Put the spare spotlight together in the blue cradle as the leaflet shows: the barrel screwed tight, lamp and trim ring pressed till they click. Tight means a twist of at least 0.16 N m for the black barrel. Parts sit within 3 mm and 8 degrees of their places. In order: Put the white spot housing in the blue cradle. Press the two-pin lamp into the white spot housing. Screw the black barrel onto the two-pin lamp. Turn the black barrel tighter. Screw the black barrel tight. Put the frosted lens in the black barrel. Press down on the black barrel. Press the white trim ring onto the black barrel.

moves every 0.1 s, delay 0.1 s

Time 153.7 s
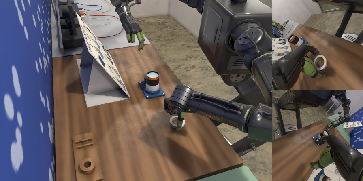C539 R493630505500600500559500419076t514501624i523592625m506593625r490540566l478539559e525577578 L534661404500600499494500400073t515497625i524410625m507409625r490460566l479461559e584594334

hold
L501500501
Lt500495500i500506500m500506500
Lt500489500i500512500m500512500
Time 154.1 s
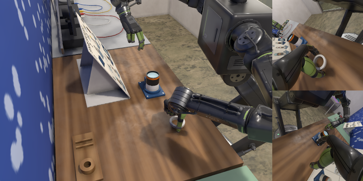C539 R493630505500600500559500419076t514501624i523592625m506593625r490540566l478539559e525577578 L534662404500600499494500400071t515496625i524410625m507410625r490460566l479461559e584595334

Li500512500m500512500
Lt500490500i500505500m500505500
Lt500501500
Lt500494500i499503500m500503500r500500499l500500499
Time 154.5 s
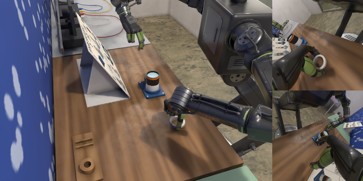C539 R493630505500600500559500419076t514501624i523592625m506593625r490540566l478539559e525577578 L534661404500600500494500400055t515490625i524419625m507419625r490460566l479461559e584595334

Lt500488499i499507500m499507499r500500497l500500497
Lt501482498i499509499m499508498l501500497
Lt501483498r500500497
Lt501482498i500510499m500510498r500500497l501499498
Lt501482497l501500498
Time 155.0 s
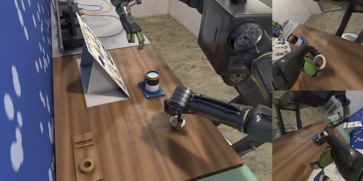C539 R493630505500600500559500419076t514501624i523592625m506593625r490540566l478539559e525577578 L534661404500600499494500400052t515488625i524421625m506421625r490460561l479460556e584595334

Lr500500497l500500498
Lm500509498r500500497l500500498
hold
L500498500r500499498l500499498
L500496500
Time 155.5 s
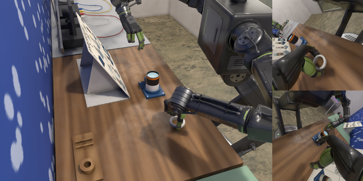C539 R493630505500600500559500419076t514501624i523592625m506593625r490540566l478539559e525577578 L534661404500600499494500400052t515488624i524421626m506421625r491460558l479460553e584595334

L501495500
L501494501r499499499l500499499
L501493501
L500493500
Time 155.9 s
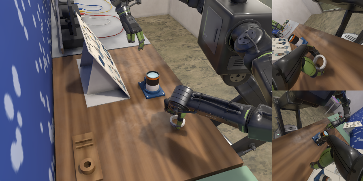C539 R493630505500600500559500419076t514501624i523592625m506593625r490540566l478539559e525577578 L534659404500600499494500400052t515488624i524421626m506421625r490459557l478459552e584594333

L500494500i498510499r500499499l500499499
L500495501
L501496501
hold
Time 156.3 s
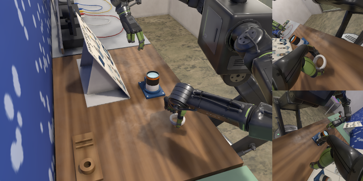C539 R493630505500600500559500419076t514501624i523592625m506593625r490540566l478539559e525577578 L534657404500600499494500400052t515488624i523421626m506421625r490458556l478458551e584594333

L501498500
hold
hold
hold
L500493502
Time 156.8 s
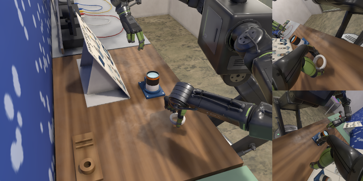C539 R493630505500600500559500419076t514501624i523592625m506593625r490540566l478539559e525577578 L534657404500600499494499400052t515488624i523421626m506421625r490458556l478458551e584593333

L499486505500499500500
L498479509500497500500
L497476511500495500500
L495477514500494500500
